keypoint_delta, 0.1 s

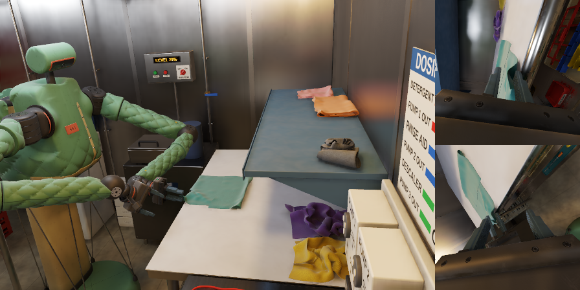R -294 679 1227, 58 66 48, -50 75 -42, 70. L -215 718 1362, 94 17 -28, -17 98 5, 26. Base. Camera 1646, -3 34 94, 100 8 0

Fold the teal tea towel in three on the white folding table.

R505504505488497514495498508 L499502500 B500500500
